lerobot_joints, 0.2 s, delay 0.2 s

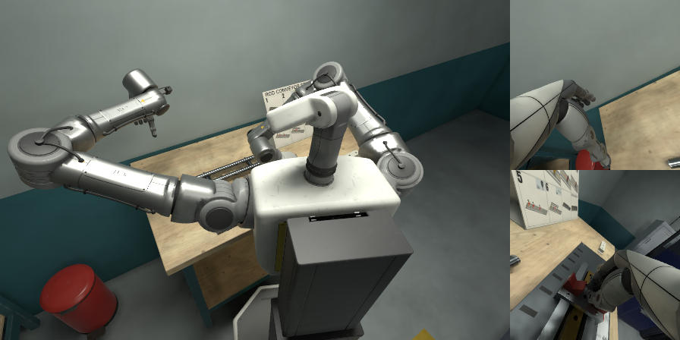R joints 111 16 -110 103 -86 95 -13, 453 -37 68, 5 -17 -98, 41 -89 17, 2, tips 17 41 133, 25 58 134, 7 60 134, -11 46 60. L joints -16 113 25 124 77 -74 78, 526 513 299, 0 0 -100, -82 -57 0, 104, tips 9 10 133, 25 -112 135, 6 -113 135, -11 -113 131. Torso joints 704. Base. Camera -350 192 815, 74 -8 -66, -11 -99 -1
{"right_j1.pos": 111.0, "right_j2.pos": 15.8, "right_j3.pos": -109.8, "right_j4.pos": 103.1, "right_j5.pos": -85.9, "right_j6.pos": 95.4, "right_j7.pos": -13.0, "right_grip.pos": 2, "right_thumb_x.pos": 17.1, "right_thumb_y.pos": 41.0, "right_thumb_z.pos": 132.9, "right_index_x.pos": 25.1, "right_index_y.pos": 58.2, "right_index_z.pos": 134.2, "right_middle_x.pos": 7.1, "right_middle_y.pos": 59.8, "right_middle_z.pos": 134.4, "right_ring_x.pos": -10.7, "right_ring_y.pos": 46.4, "right_ring_z.pos": 60.0, "left_j1.pos": -15.8, "left_j2.pos": 112.6, "left_j3.pos": 25.5, "left_j4.pos": 123.5, "left_j5.pos": 77.1, "left_j6.pos": -74.4, "left_j7.pos": 77.6, "left_grip.pos": 100, "left_thumb_x.pos": 8.8, "left_thumb_y.pos": 10.0, "left_thumb_z.pos": 133.1, "left_index_x.pos": 24.9, "left_index_y.pos": -112.4, "left_index_z.pos": 134.9, "left_middle_x.pos": 6.5, "left_middle_y.pos": -112.6, "left_middle_z.pos": 135.3, "left_ring_x.pos": -11.3, "left_ring_y.pos": -113.3, "left_ring_z.pos": 131.3, "t1.pos": 703.9, "forward.pos": 0.0, "left.pos": 0.0, "turn_left.pos": 0.0}

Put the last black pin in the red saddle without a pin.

{"right_j1.pos": 115.0, "right_j2.pos": 18.9, "right_j3.pos": -106.9, "right_j4.pos": 104.9, "right_j5.pos": -83.4, "right_j6.pos": 97.6, "right_j7.pos": -16.6, "right_grip.pos": 2, "right_thumb_x.pos": 15.1, "right_thumb_y.pos": 40.9, "right_thumb_z.pos": 132.9, "right_index_x.pos": 24.9, "right_index_y.pos": 59.7, "right_index_z.pos": 134.5, "right_middle_x.pos": 7.0, "right_middle_y.pos": 58.7, "right_middle_z.pos": 133.8, "right_ring_x.pos": -10.7, "right_ring_y.pos": 45.4, "right_ring_z.pos": 63.1, "left_j1.pos": -15.8, "left_j2.pos": 112.5, "left_j3.pos": 25.5, "left_j4.pos": 123.6, "left_j5.pos": 77.1, "left_j6.pos": -74.4, "left_j7.pos": 77.6, "left_grip.pos": 100, "left_thumb_x.pos": 8.8, "left_thumb_y.pos": 9.9, "left_thumb_z.pos": 133.1, "left_index_x.pos": 24.9, "left_index_y.pos": -112.5, "left_index_z.pos": 134.8, "left_middle_x.pos": 6.5, "left_middle_y.pos": -112.6, "left_middle_z.pos": 135.3, "left_ring_x.pos": -11.3, "left_ring_y.pos": -113.2, "left_ring_z.pos": 131.3, "t1.pos": 703.9, "forward.pos": 0.0, "left.pos": -0.1, "turn_left.pos": 0.0}
